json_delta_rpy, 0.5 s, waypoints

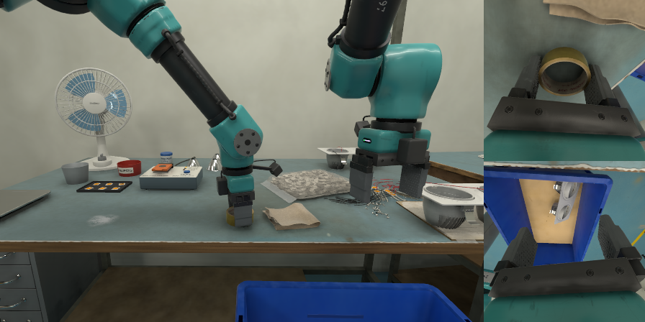R 694 -278 131, 0 -1 -100, 71 -71 0, 90. L 685 10 18, 4 -4 -100, -71 -71 0, 63. Camera 223 -285 277, 82 52 -23, 53 -85 1

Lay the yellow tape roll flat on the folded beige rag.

{"left": {"position": {"x": 1.7, "y": -1.7, "z": 9.1}, "rotation": {"roll": 0.0, "pitch": 0.1, "yaw": 0.0}, "grip": 0.56}}
